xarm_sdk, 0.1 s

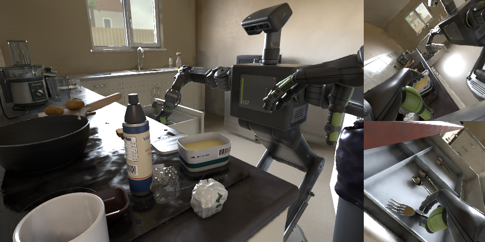R 290 -434 22, -1 18 -98, 11 -98 -18, 13, tips 15 33 124, 24 61 125, 6 61 125, -10 40 66, -21 39 60. L 451 340 317, 0 -32 -95, 12 94 -31, 96, tips 15 12 123, 21 -106 124, 4 -107 125, -13 -107 122, -28 -104 103. Camera 856 514 445, -56 -77 -31, -80 60 -2
right.set_servo_cartesian([289.9, -433.6, 22.1, -169.7, -0.4, 6.6])
right.set_gripper_position(113)
right.move_thumb(14.9, 32.9, 124.0)
right.move_index(23.5, 60.8, 125.3)
right.move_middle(6.2, 60.6, 125.0)
right.move_ring(-9.9, 40.2, 66.1)
right.move_little(-21.4, 39.0, 59.7)
left.set_servo_cartesian([451.0, 340.5, 316.5, -161.7, 2.4, 173.3])
left.set_gripper_position(850)
left.move_thumb(15.2, 12.2, 122.7)
left.move_index(21.0, -105.6, 124.2)
left.move_middle(4.2, -106.7, 124.9)
left.move_ring(-12.6, -106.9, 122.0)
left.move_little(-28.0, -103.5, 102.7)

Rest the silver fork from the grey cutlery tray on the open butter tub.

right.set_servo_cartesian([290.6, -431.7, 21.6, -172.9, -0.5, 10.7])
right.set_gripper_position(111)
right.move_thumb(14.8, 33.1, 123.9)
right.move_index(23.6, 60.9, 125.3)
right.move_middle(6.2, 60.8, 125.1)
right.move_ring(-9.9, 40.2, 66.4)
right.move_little(-21.1, 39.4, 59.4)
left.move_thumb(15.2, 12.1, 122.7)
left.move_index(21.0, -106.3, 123.6)
left.move_middle(4.4, -106.8, 124.8)
left.move_ring(-12.6, -106.8, 122.0)
left.move_little(-28.3, -104.7, 101.8)
